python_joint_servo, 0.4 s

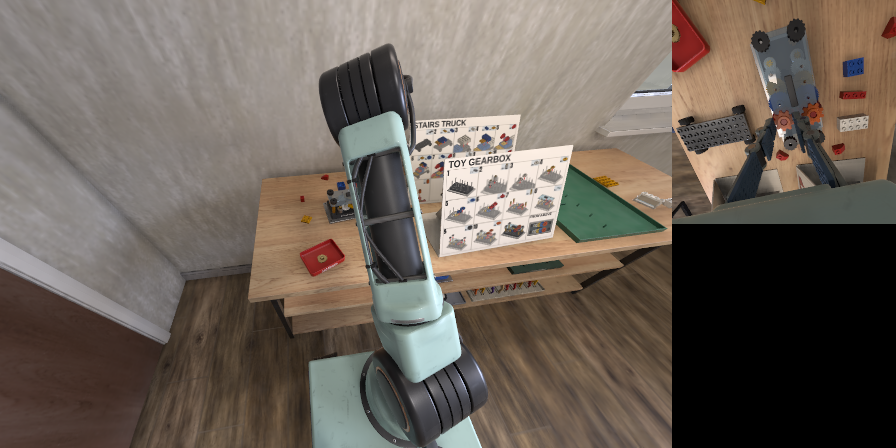R joints -16 40 -36 82 24 66 59, 587 -69 105, 0 0 -100, 99 12 0, 31. Torso joints 230. Base. Head -8 48. Camera -2 124 605, 66 -9 -74, -14 -99 0
arm.servo_j([-0.275, 0.698, -0.622, 1.439, 0.427, 1.146, 1.037])
arm.gripper.move(0.031)
torso.move(0.230)
base.move(0.000, 0.000, 0.000)
head.move(-0.138, 0.836)

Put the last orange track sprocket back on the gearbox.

arm.servo_j([-0.286, 0.654, -0.636, 1.415, 0.400, 1.207, 1.056])
head.move(-0.136, 0.834)
